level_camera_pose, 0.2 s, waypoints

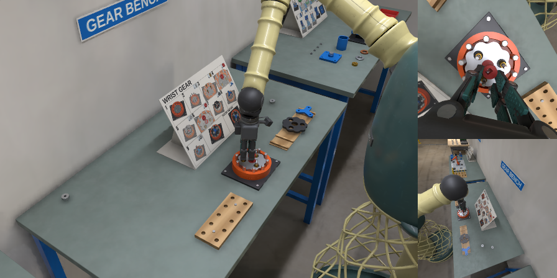R 135 936 1098, 0 100 0, -3 0 -100, 27. Base. Camera 1019, 0 62 78, 100 1 0
R534734525500600500497500400027 B500500500

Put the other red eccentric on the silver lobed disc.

R534736525500600500496500400021 B500500499
